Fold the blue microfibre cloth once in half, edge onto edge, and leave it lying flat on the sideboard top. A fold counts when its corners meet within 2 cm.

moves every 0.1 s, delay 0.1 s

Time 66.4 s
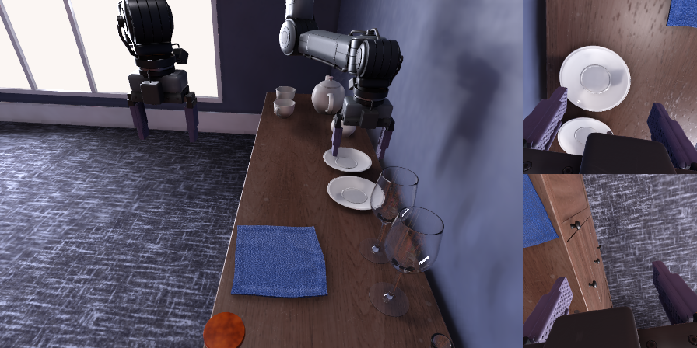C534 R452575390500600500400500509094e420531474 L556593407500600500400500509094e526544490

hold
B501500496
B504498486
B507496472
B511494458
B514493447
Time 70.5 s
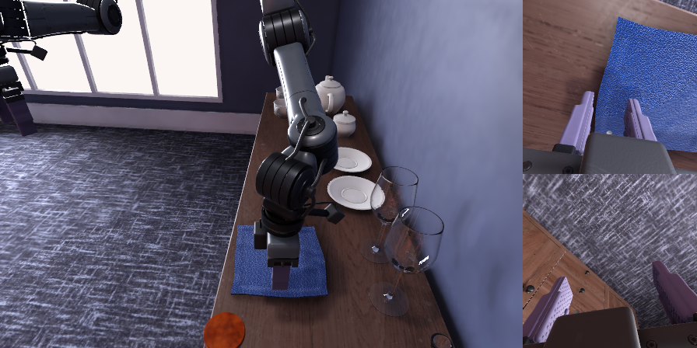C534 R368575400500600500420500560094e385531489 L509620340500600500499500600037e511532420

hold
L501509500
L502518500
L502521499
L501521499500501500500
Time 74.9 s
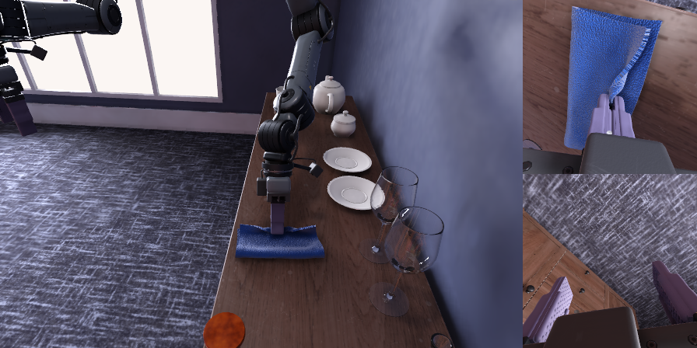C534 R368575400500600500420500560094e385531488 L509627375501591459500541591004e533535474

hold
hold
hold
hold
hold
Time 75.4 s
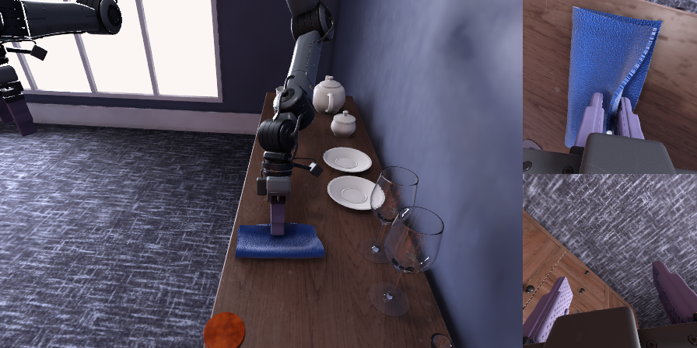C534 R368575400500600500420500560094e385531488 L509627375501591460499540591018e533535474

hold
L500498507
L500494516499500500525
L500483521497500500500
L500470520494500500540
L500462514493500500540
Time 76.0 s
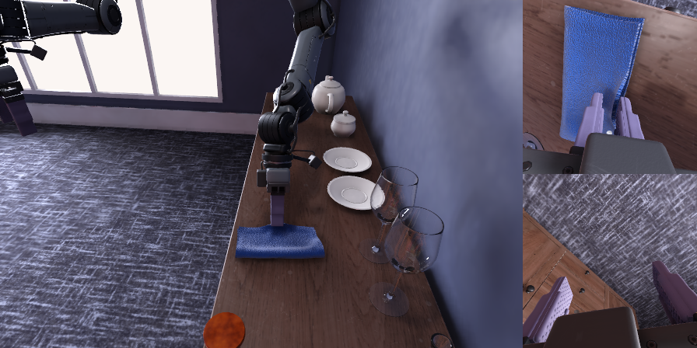C534 R368575400500600500420500560094e385531488 L509623381501591458500542591018e535532480

L500460508493500500540
L500466502494500500540e506488518
L500476500496500500540e503493512
L500486499498500500536e502496506
hold
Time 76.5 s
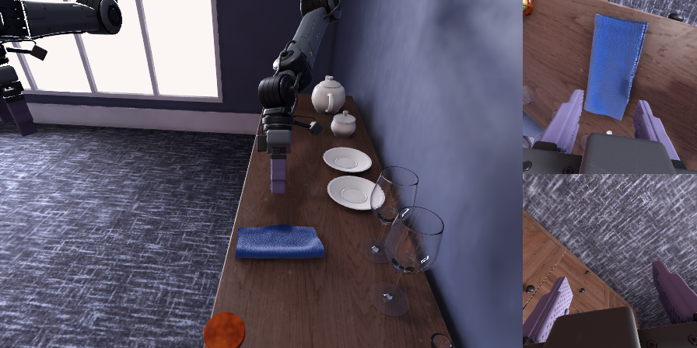C534 R368575400500600500420500560094e385531488 L509605386501585448500552585066e540524492

hold
hold
hold
hold
hold
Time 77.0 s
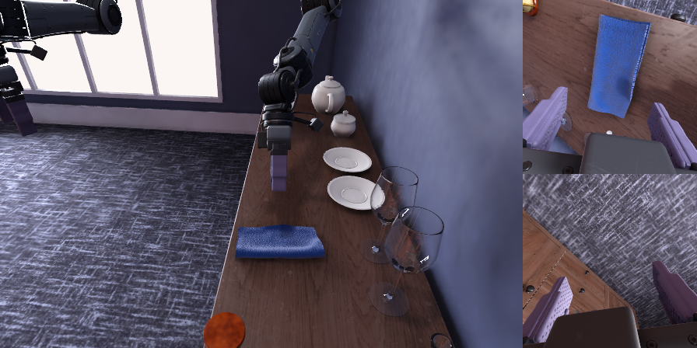C534 R368575400500600500420500560094e385531488 L509603385501585447500553585094e540524493

hold
hold
hold
hold
hold
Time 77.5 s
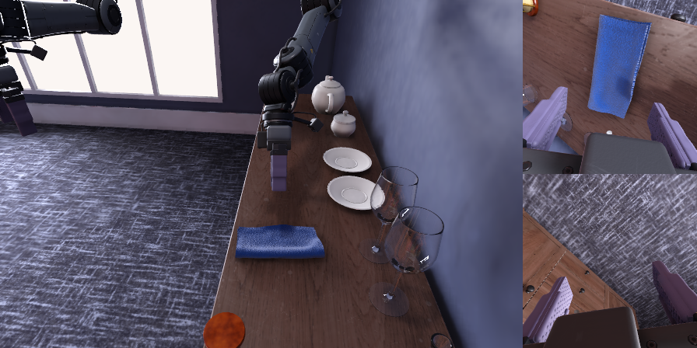C534 R368575400500600500420500560094e385531489 L509603385501585447500553585094e540524493

done
